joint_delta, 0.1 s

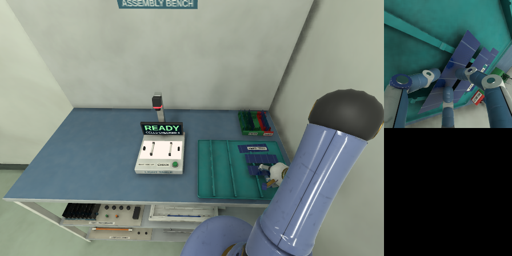R joints 27 32 -18 136 105 39 -143, 428 -189 32, 57 12 -81, 82 -2 58, 27, tips 0 -22 147, 19 11 147, -19 11 147. Torso joints 571. Base. Head 0 46. Camera 21 151 736, 70 0 -72, 0 -100 0

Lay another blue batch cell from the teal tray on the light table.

R498499501494496497510501t500500500i500500500m500501500 B500500500
